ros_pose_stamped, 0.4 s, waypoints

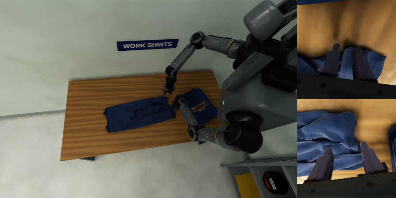R 368 -165 136, -8 11 -99, -78 -62 -1, 53. L 254 -115 35, 0 -2 -100, -59 81 -2, 28. Base. Camera 391 502 1271, 9 -44 -89, -93 -36 8
right_pose: {position: {x: 0.3677, y: -0.1648, z: 0.1359}, orientation: {x: -0.899, y: 0.432, z: 0.060, w: 0.034}}
right_gripper: {position: 0.0528}
left_pose: {position: {x: 0.2544, y: -0.1146, z: 0.0347}, orientation: {x: 0.310, y: -0.951, z: 0.009, w: 0.000}}
left_gripper: {position: 0.0280}
base: {forward: 0.0000, left: 0.0000, turn_left: 0.000}

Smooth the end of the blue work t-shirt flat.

right_pose: {position: {x: 0.3733, y: -0.1512, z: 0.1014}, orientation: {x: -0.893, y: 0.446, z: 0.054, w: 0.032}}
right_gripper: {position: 0.0527}
left_pose: {position: {x: 0.2525, y: -0.1128, z: 0.0649}, orientation: {x: 0.309, y: -0.950, z: 0.051, w: -0.014}}
left_gripper: {position: 0.0330}
base: {forward: -0.0002, left: 0.0000, turn_left: 0.000}
